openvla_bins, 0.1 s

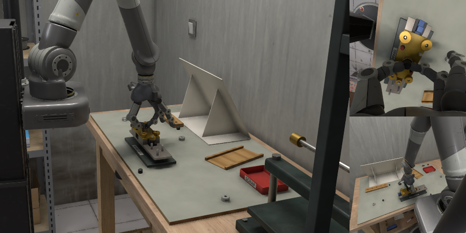R -110 39 1787, -2 95 33, 77 -19 60, 9, tips 0 -19 157, 30 104 171, 0 13 159, -30 104 171. Base. Camera 707, 3 -95 -32

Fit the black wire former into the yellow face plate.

128 128 128 128 128 128 10 128 127 128 128 128 129 128 129 129 128 128 128 128 128 128
